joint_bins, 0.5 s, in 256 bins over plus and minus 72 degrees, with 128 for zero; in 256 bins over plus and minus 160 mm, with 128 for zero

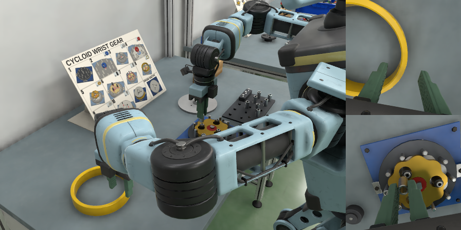R joints 118 5 -101 95 -84 79 -92, 420 45 113, 0 -1 -100, 0 -100 1, 15. L joints 120 70 -113 101 -90 75 -60, 458 431 66, 0 0 -100, -100 0 0, 47. Torso joints 455. Base. Camera 12 855 688, 46 -70 -54, -84 -54 0

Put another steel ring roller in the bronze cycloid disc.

124 120 127 117 126 127 126 0 128 128 128 128 128 128 128 109 128 128 128 128
